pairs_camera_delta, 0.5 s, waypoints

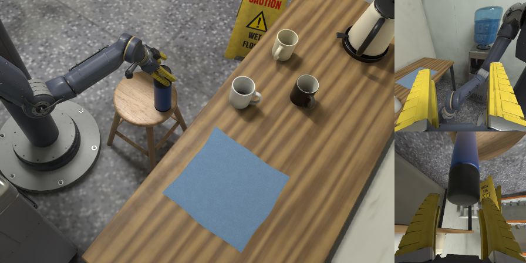R -121 -239 1554, 49 19 85, -35 -85 40, 85. L -238 -482 1172, -24 89 -39, -97 -26 -1, 110. Camera 2003, 7 -45 -89

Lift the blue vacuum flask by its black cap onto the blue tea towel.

R: position x=+0 y=+0 z=+0 rotation rx=+0.1 ry=+0.1 rz=+0.0 grip=+25 | L: position x=+0 y=+0 z=+0
